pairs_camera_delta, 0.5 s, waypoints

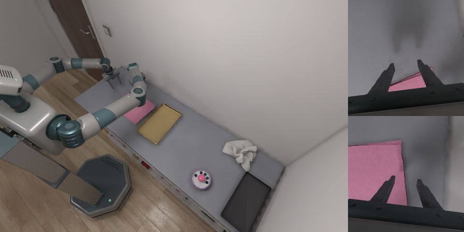R -290 -224 1604, 5 53 85, 81 -52 28, 65. L -508 -272 1638, 8 50 86, 80 -54 24, 69. Base. Camera 1283, -1 -56 -83

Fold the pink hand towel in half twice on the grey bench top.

R: position x=-20 y=-8 z=+11 rotation rx=-1.4 ry=+11.7 rz=+19.5 | L: position x=-13 y=+38 z=-22 rotation rx=-1.5 ry=+10.7 rz=+20.2 grip=-3 | base forward=+0 left=+0 turn_left=+0.0
